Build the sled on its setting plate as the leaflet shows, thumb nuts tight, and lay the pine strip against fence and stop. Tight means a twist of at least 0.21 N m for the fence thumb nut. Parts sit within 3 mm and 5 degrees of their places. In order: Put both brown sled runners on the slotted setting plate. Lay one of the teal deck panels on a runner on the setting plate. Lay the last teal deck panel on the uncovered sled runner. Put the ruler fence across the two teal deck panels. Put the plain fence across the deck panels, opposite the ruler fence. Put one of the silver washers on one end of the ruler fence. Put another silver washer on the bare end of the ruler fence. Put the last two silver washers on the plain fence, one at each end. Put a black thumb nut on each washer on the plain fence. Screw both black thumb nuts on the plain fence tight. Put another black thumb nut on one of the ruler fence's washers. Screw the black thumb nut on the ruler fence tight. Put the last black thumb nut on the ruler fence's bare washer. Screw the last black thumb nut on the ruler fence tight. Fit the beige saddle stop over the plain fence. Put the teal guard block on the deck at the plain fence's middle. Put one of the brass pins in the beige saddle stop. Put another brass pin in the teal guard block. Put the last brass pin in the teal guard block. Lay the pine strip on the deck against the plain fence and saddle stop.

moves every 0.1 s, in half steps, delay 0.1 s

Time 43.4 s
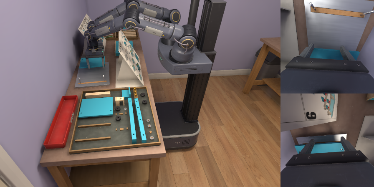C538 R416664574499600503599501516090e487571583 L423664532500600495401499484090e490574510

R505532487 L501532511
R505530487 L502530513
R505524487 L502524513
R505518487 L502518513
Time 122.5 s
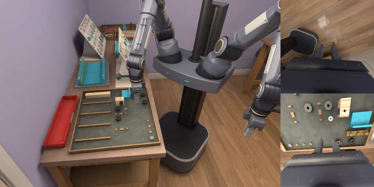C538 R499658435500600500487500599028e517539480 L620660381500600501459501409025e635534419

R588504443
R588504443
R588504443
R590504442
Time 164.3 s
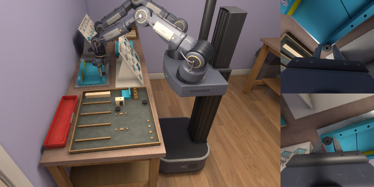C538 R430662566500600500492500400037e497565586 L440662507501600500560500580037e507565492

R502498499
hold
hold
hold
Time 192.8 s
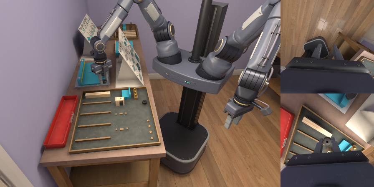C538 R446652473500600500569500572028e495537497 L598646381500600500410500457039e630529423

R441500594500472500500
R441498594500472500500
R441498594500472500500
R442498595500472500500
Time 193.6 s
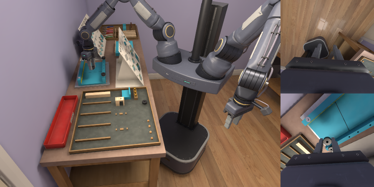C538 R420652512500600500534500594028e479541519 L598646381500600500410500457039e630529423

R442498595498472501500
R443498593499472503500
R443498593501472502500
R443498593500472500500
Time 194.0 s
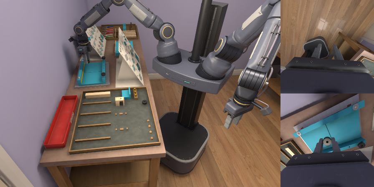C538 R408652533500600500513500599028e472548530 L598646381500600500410500457039e630529423

R443498593500472500500
R446500589501474502500
R455500576501478502500
R467498559501482502500
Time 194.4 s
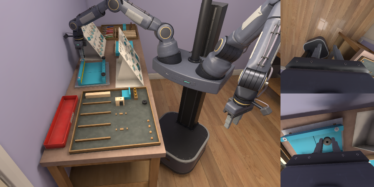C538 R395652552500600500493500600028e464559540 L598646381500600500410500457039e630529423

R483498529
hold
R503498501500500500500
R503496501
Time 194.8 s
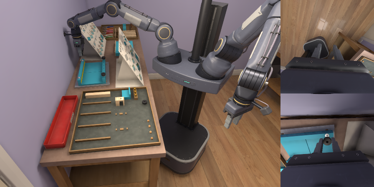C538 R390652560500600500485500599028e462566544 L598646381500600500410500457039e630529423

hold
hold
R504502498
R504506498
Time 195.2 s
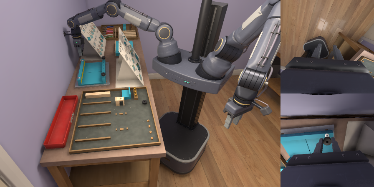C538 R390652560500600500485500599028e462566544 L598646381500600500410500457039e630529423

R504510498
R502510499
R502508499
R503508501
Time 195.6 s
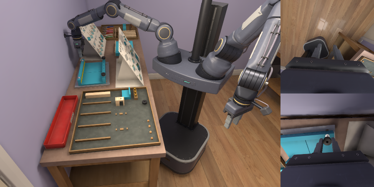C538 R390654560500600500485500599028e461567544 L598646381500600500410500457039e630529423

R503510501
R503510501
R503508501
R503508501
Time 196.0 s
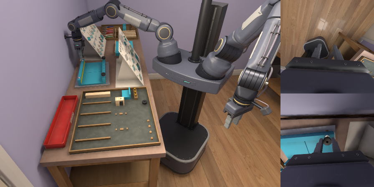C538 R390657560500600500485500599028e461568544 L598646381500600500410500457039e630529423

R502508499
R502510499
R503508501
R503508501
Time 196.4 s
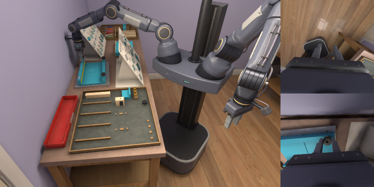C538 R390659560500600500485500599028e460569544 L598646381500600500410500457039e630529423

R503508501
R503510501
R502510499
R503498501
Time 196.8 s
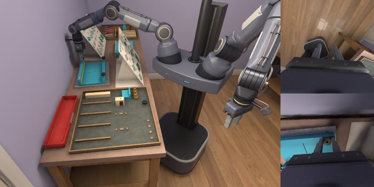C538 R390661560500600500485500599028e460570544 L598646381500600500410500457039e630529423

R502498499
hold
hold
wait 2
R502498499498538501500
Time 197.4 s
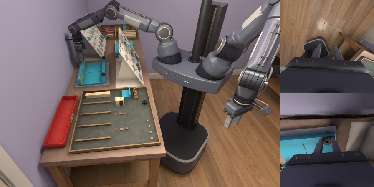C538 R390661560500600500485500599028e460570544 L598646381500600500410500457039e630529423

R502498499498576501500
R501498497498590501500
R501498497498592501500
R502498499498592501500
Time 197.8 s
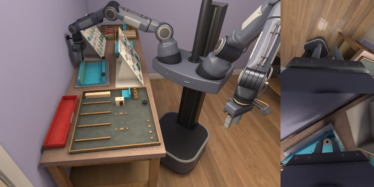C538 R390661560500600500537500593028e460570542 L598646381500600500410500457039e630529423

R502498499498594501500
R502500499498592501500
R502500499499592503500
R501500497499594503500
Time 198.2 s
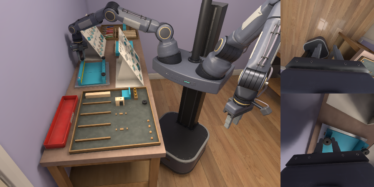C538 R390661560500600500588500547028e459571539 L598646381500600500410500457039e630529423

R501500497498594501500
R501500497498594501500
R501500497500586500515
R501500497498554501509
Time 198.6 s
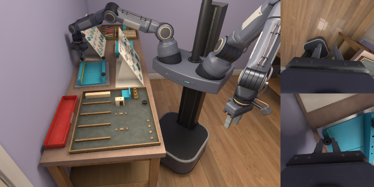C538 R390661560500600500598500480028e459572537 L598646381500600500410500457039e630529423

R499500498499520503500
hold
hold
hold
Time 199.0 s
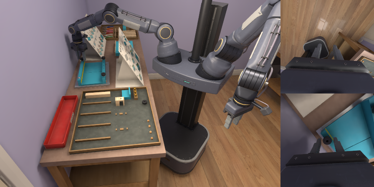C538 R390662559500600500593500464038e458572535 L598646381500600500410500456039e630529423

R504496503500500500500
hold
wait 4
R504498500
hold
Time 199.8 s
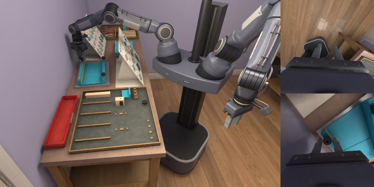C538 R390661559500600500593500464037e458572536 L598646381500600500410500457039e630529423

hold
hold
R503498501500458500500
R503498501500416500500
R502496499500400500500
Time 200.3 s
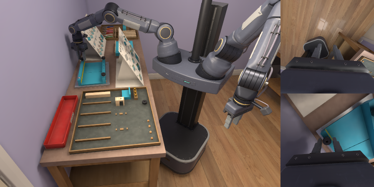C538 R390662559500600500597500475037e459572536 L598646381500600500410500457039e630529423

R502496499500402500500
R502498499500402500500
R503498501500402500500
R503498501500400500500
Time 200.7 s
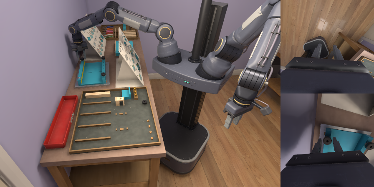C538 R390661559500600500588500548037e459571539 L598646381500600500410500457039e630529423

R503498501500400500500
R503498501500402500500
R503498501500402500500
R502498499500402500500
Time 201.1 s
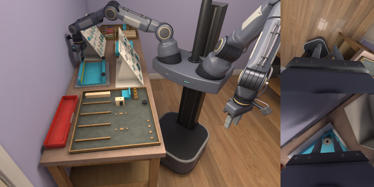C538 R390661559500600500531500595037e460570543 L598646381500600500410500457039e630529423

R503498501500402500500
R503498501500400500500
R503498501501408502500
R503498501501442502500
